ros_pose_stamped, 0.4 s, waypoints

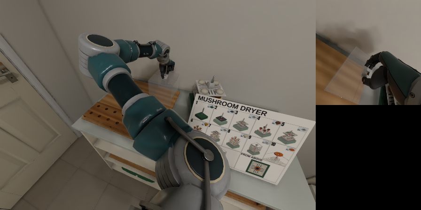R 303 -737 192, 0 0 -100, -5 -100 0, 28, tips 15 25 124, 24 68 125, 6 68 125, -10 40 61, -21 40 55. Base. Head -68 45. Camera 84 -82 613, 26 -65 -71, -93 -37 0
pose: {position: {x: 0.3032, y: -0.7365, z: 0.1925}, orientation: {x: 1.000, y: -0.023, z: -0.001, w: 0.000}}
gripper: {position: 0.0284}
thumb: {thumb_x: 0.0150, thumb_y: 0.0247, thumb_z: 0.1241}
index: {index_x: 0.0242, index_y: 0.0679, index_z: 0.1251}
middle: {middle_x: 0.0058, middle_y: 0.0682, middle_z: 0.1251}
ring: {ring_x: -0.0098, ring_y: 0.0400, ring_z: 0.0608}
little: {little_x: -0.0208, little_y: 0.0396, little_z: 0.0551}
base: {forward: 0.0000, left: 0.0000, turn_left: 0.000}
head: {pan: -1.186, tilt: 0.785}

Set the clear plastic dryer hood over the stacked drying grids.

pose: {position: {x: 0.3023, y: -0.7365, z: 0.2287}, orientation: {x: 1.000, y: -0.023, z: -0.002, w: 0.001}}
gripper: {position: 0.0135}
thumb: {thumb_x: 0.0171, thumb_y: 0.0492, thumb_z: 0.1162}
index: {index_x: 0.0225, index_y: 0.0542, index_z: 0.1213}
middle: {middle_x: 0.0053, middle_y: 0.0554, middle_z: 0.1202}
ring: {ring_x: -0.0098, ring_y: 0.0410, ring_z: 0.0578}
little: {little_x: -0.0211, little_y: 0.0406, little_z: 0.0518}
